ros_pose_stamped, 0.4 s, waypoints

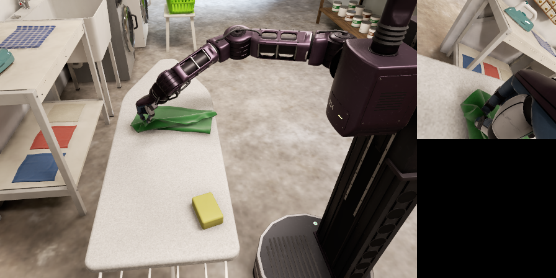R 681 -201 938, 3 -3 -100, 82 -57 4, 0, tips 13 35 102, 14 48 103, 6 38 53, -9 36 47, -18 35 42. Camera 544 667 1564, -7 -77 -64, -100 9 0
pose: {position: {x: 0.6808, y: -0.2012, z: 0.9382}, orientation: {x: 0.886, y: 0.464, z: 0.009, w: 0.020}}
gripper: {position: 0.0000}
thumb: {thumb_x: 0.0131, thumb_y: 0.0347, thumb_z: 0.1016}
index: {index_x: 0.0136, index_y: 0.0480, index_z: 0.1034}
middle: {middle_x: 0.0057, middle_y: 0.0375, middle_z: 0.0528}
ring: {ring_x: -0.0089, ring_y: 0.0360, ring_z: 0.0470}
little: {little_x: -0.0184, little_y: 0.0353, little_z: 0.0425}

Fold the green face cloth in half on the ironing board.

pose: {position: {x: 0.6823, y: -0.2465, z: 0.9506}, orientation: {x: 0.884, y: 0.463, z: 0.028, w: 0.053}}
thumb: {thumb_x: 0.0193, thumb_y: 0.0682, thumb_z: 0.0776}
index: {index_x: 0.0220, index_y: 0.0123, index_z: 0.0781}
middle: {middle_x: 0.0056, middle_y: 0.0370, middle_z: 0.0532}
ring: {ring_x: -0.0091, ring_y: 0.0362, ring_z: 0.0468}
little: {little_x: -0.0180, little_y: 0.0349, little_z: 0.0428}
